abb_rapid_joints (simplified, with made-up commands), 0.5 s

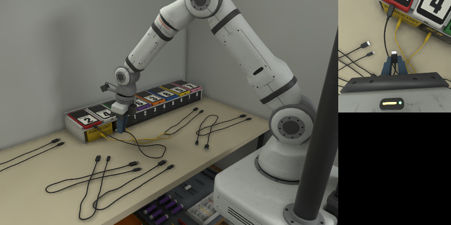R joints -23 36 102 2 31 -10, 594 230 81, 16 9 -98, 51 -86 0, 15. Torso joints 544. Base. Camera -250 708 600, 69 -58 -43, -65 -76 0
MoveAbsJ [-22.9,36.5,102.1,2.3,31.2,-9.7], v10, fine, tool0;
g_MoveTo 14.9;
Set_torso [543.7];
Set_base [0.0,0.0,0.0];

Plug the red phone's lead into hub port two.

MoveAbsJ [-12.8,34.2,108.1,2.5,27.3,-8.0], v300, fine, tool0;
g_MoveTo 0.0;
